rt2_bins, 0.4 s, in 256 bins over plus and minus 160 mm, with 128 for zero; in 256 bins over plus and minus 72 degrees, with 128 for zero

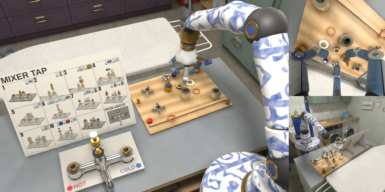R 594 9 88, -1 0 -100, -7 100 1, 46, tips 0 -31 132, 27 16 132, -27 16 133. Base. Camera -121 432 853, 64 -22 -73, -35 -94 -3

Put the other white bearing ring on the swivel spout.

0 144 98 100 128 127 130 172 128 128 128 128 128 128 128 128 128 128 128 128
